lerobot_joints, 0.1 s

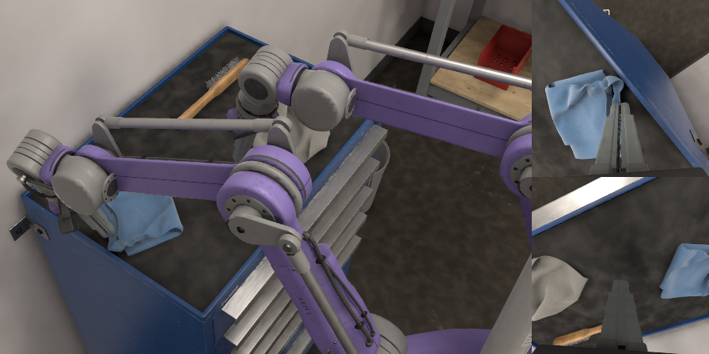R joints -51 25 94 -7 74 35, 399 299 1082, 20 15 -97, -31 95 9, 0. L joints 54 29 111 16 100 -44, 340 561 985, 5 -29 -95, -15 94 -30, 2. Torso joints 332. Camera -391 416 1974, 63 -13 -77, -18 -98 2
{"right_j1.pos": -51.3, "right_j2.pos": 25.3, "right_j3.pos": 93.7, "right_j4.pos": -6.5, "right_j5.pos": 73.6, "right_j6.pos": 34.6, "right_grip.pos": 0, "left_j1.pos": 53.6, "left_j2.pos": 29.3, "left_j3.pos": 110.7, "left_j4.pos": 15.7, "left_j5.pos": 99.7, "left_j6.pos": -43.7, "left_grip.pos": 2, "t1.pos": 332.4}

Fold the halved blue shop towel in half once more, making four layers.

{"right_j1.pos": -51.3, "right_j2.pos": 25.4, "right_j3.pos": 93.7, "right_j4.pos": -6.5, "right_j5.pos": 73.7, "right_j6.pos": 34.6, "right_grip.pos": 0, "left_j1.pos": 54.7, "left_j2.pos": 30.4, "left_j3.pos": 111.1, "left_j4.pos": 17.5, "left_j5.pos": 101.9, "left_j6.pos": -41.8, "left_grip.pos": 0, "t1.pos": 332.4}
